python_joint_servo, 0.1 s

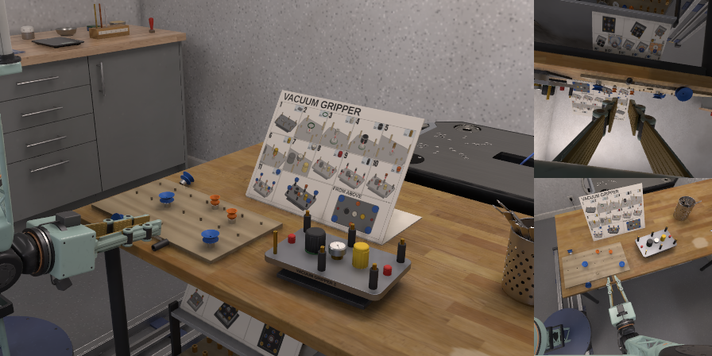R joints 16 80 115 77 76 -15, 573 181 73, -1 99 -17, -100 -1 0, 28. Torso joints 252. Base. Camera 1532 -524 650, -61 70 -37, 75 66 0
arm.servo_j([0.273, 1.401, 2.010, 1.345, 1.334, -0.270])
arm.gripper.move(0.028)
torso.move(0.252)
base.move(0.000, 0.000, 0.000)

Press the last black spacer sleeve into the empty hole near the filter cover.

arm.servo_j([0.259, 1.439, 1.999, 1.369, 1.331, -0.297])
